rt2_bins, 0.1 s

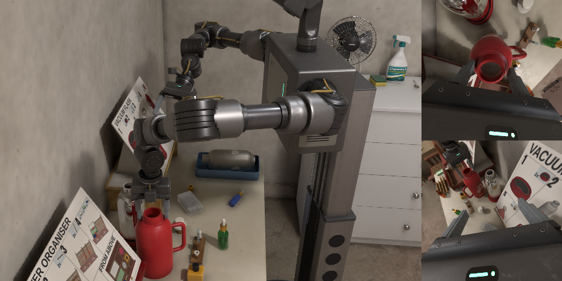R 468 -154 1220, 44 66 -61, 84 -55 1, 110. L 545 200 1066, 0 0 -100, -100 9 0, 72. Base. Camera 525 1297 1955, -12 -86 -50, -99 13 1

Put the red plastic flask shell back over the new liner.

0 128 128 128 128 128 128 1 128 128 128 128 128 128 88 128 128 128
